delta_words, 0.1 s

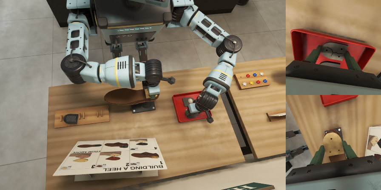R 93 771 339, 8 100 1, 17 0 -99, 56. L 358 932 279, 0 100 0, -98 0 -18, 72. Base. Camera 1751, 6 92 38, 100 -6 0

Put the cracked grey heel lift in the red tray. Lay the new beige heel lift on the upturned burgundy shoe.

R down 3 tipaway 0 close 10 L right 0 close 10 B500500500
